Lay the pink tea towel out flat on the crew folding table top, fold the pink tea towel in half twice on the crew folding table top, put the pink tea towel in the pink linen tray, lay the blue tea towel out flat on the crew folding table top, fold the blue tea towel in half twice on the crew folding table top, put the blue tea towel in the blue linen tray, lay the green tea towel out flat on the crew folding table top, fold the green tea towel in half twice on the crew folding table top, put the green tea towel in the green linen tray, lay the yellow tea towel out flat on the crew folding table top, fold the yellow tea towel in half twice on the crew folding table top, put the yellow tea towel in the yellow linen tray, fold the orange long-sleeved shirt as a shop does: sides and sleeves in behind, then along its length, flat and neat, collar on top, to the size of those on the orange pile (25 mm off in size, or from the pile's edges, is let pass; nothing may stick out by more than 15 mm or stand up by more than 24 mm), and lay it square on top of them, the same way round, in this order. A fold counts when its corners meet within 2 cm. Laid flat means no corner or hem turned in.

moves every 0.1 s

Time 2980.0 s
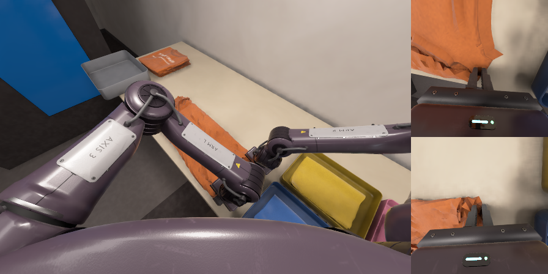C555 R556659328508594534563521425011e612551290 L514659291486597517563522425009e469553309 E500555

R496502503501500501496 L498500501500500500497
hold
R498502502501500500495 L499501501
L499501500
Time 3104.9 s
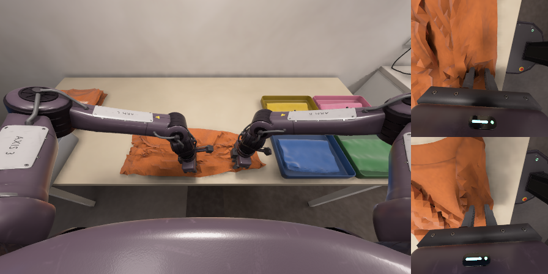C555 R534659325486599500500500400022e602552300 L488658320514599501500501400022e414556308 E500555

R501499499 L499499498
R500487499 L499489499
R500477499 L500479500
R500472498 L500473499e495482499
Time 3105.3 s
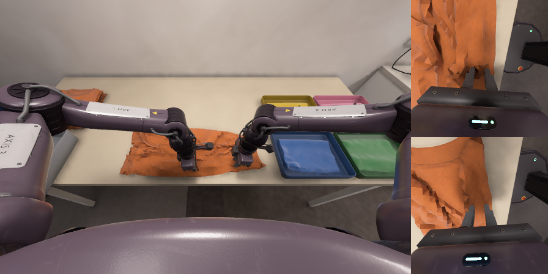C555 R534652325486599500500500400022e603549298 L488652320514599500500500400022e413553307 E500555

R494478498 L494478497e492484497
R482491498 L484490497e485491493
R474500498 L476499497e479496490
R471501498e478500515 L473501497e477497487
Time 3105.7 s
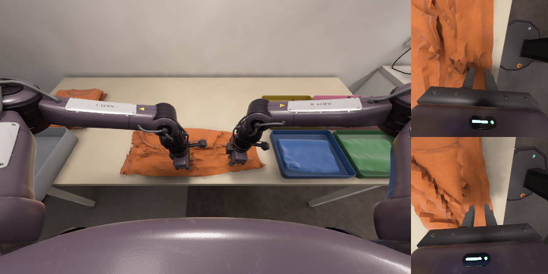C555 R528648325486599500500500400022e599547301 L482648319513599500500500400022e407549304 E500555

R479505498 L479505498e483500490
R491511499e493502506 L490512498e494504496
R499517499e495508503 L499517498e502508501
R501518499 L501518500e503508502
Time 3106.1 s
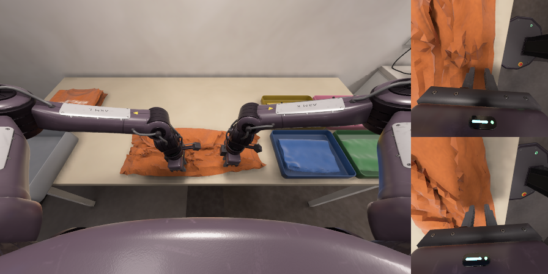C555 R522653324486599500500500400022e594548304 L477652319514599500500500400022e403550302 E500555

R500519498 L500519500e503508502
R499518499 L499519499
R500515498 L500515499
L500507499
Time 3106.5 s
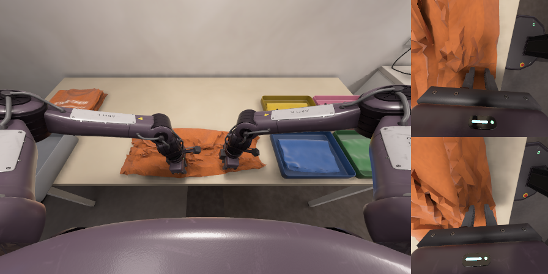C555 R522659324486599500500500400022e593553305 L477658319513599500500500400022e405554303 E500555

R500498499 L500499499
R500487500 L500488500
R500484500 L500485500
R500490499 L500491499
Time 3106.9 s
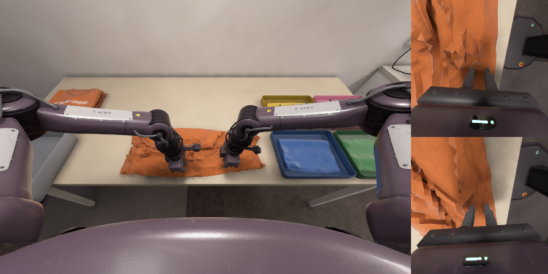C555 R522654324486599500500500400022e594550304 L476654319513599500500500400022e404552302 E500555

hold
L500500499
hold
hold
hold
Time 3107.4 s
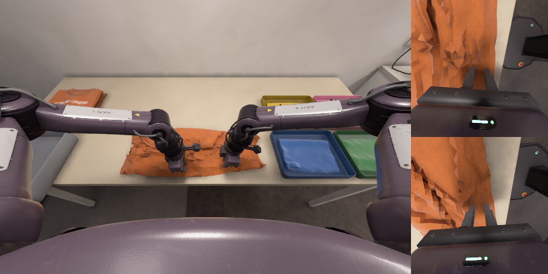C555 R522654324486599500500500400022e594550304 L476654319513599500500500400022e404551302 E500555

L501500499
hold
L501501500
hold
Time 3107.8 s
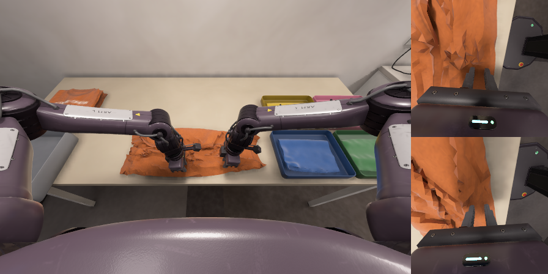C555 R522654324486599500500500400022e594550304 L477654319513599500500500400022e404551302 E500555

hold
R500489499 L500489499
R500480502 L500480502
R499486516 L501485518
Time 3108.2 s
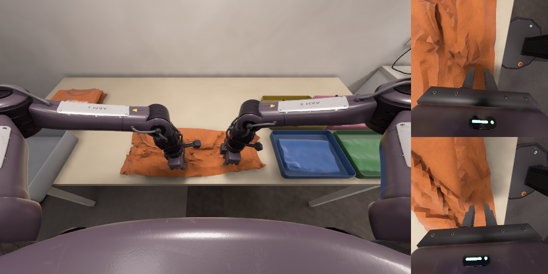C555 R522648326486599500500500400022e595548304 L477648321514599500500500400022e403549302 E500555

R499497529 L501496535e511494508
R499501537 L502501544e516495511
R500501538 L502501544e518497511
R500500536 L501500542e519499510
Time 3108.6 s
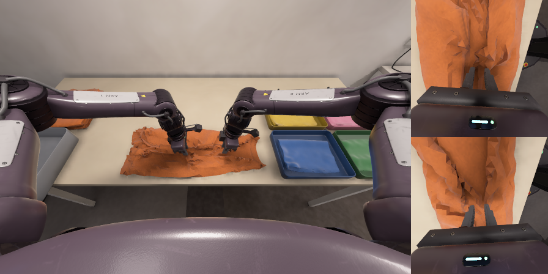C555 R522649341486599499500499400022e590548306 L478649339513599500500500400022e409548305 E500555

R500500536 L501499542e521500510
R501501536e480500508 L501500543e524501511
R502501536 L502500544e528502511
R500500536 L502500544e532502510
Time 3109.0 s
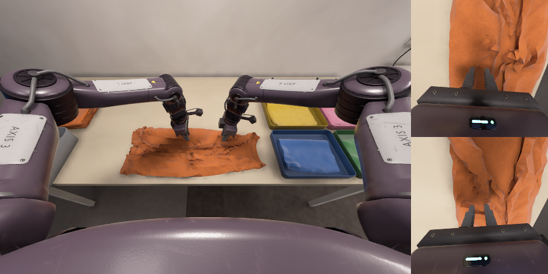C555 R522648358486599499500499400022e581547310 L478647359514599500500500400022e420548310 E500555

R499502533 L501502540
R499508520 L500508525
R500514507 L500514507
R500518499 L499518498
